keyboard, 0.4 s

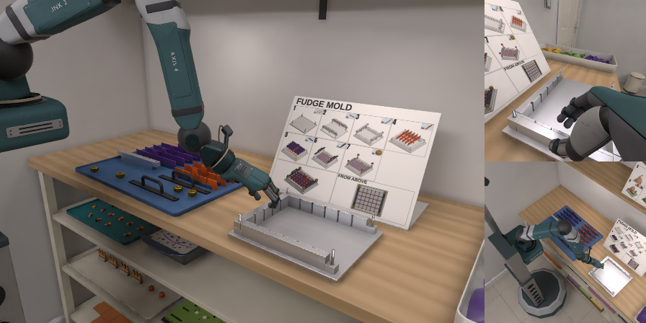R 56 395 866, 32 83 45, 79 3 -62, 28, tips 15 25 124, 24 68 126, 6 69 125. Base. Camera 1309, 0 33 95, 100 0 0

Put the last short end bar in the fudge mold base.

> r7
